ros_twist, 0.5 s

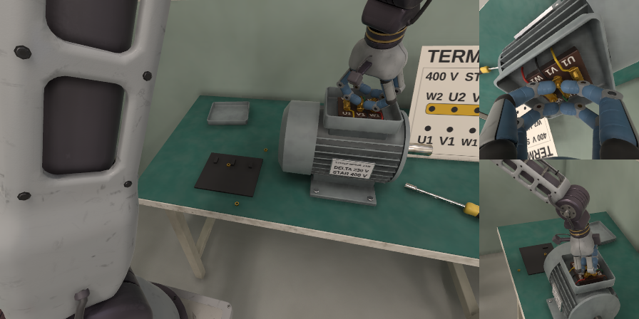R 822 -337 232, 29 -7 -96, 49 87 8, 6, tips 18 -12 131, 18 10 131, -18 8 130, -18 -8 131. Base. Camera 275 -214 535, 70 23 -68, 25 -96 -7

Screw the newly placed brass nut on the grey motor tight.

twist: {linear: {x: -0.002, y: -0.001, z: 0.000}, angular: {x: 0.00, y: 0.00, z: -0.09}}
gripper: {position: 0.000}
thumb: {thumb_x: 0.000, thumb_y: 0.009, thumb_z: -0.004}
index: {index_x: 0.000, index_y: -0.011, index_z: -0.006}
middle: {middle_x: 0.000, middle_y: -0.006, middle_z: -0.005}
ring: {ring_x: 0.000, ring_y: 0.007, ring_z: -0.007}
cmd_vel: {linear: {x: 0.000, y: 0.000}, angular: {z: 0.000}}
